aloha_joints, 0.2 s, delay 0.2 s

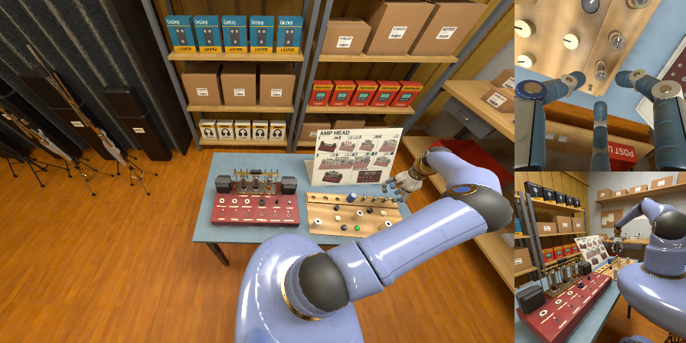R joints 73 62 41 66 -40 65 -22, 419 -473 104, 0 -1 -100, 98 -17 0, 40, tips 0 -28 147, 25 14 147, -24 14 147. Torso joints 596. Base. Head 0 52. Camera 15 151 793, 61 0 -79, 0 -100 0
[1.276, 1.089, 0.710, 1.152, -0.699, 1.127, -0.381, 0.28, 0.000, -0.028, 0.147, 0.025, 0.014, 0.147, -0.024, 0.014, 0.147, 0.596, 0.000, 0.000, 0.000, 0.001, 0.909]

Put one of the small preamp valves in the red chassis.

[1.260, 1.150, 0.677, 1.148, -0.713, 1.068, -0.375, 0.04, 0.000, -0.011, 0.140, 0.004, 0.003, 0.138, -0.005, 0.003, 0.138, 0.596, 0.000, 0.000, 0.000, 0.001, 0.909]
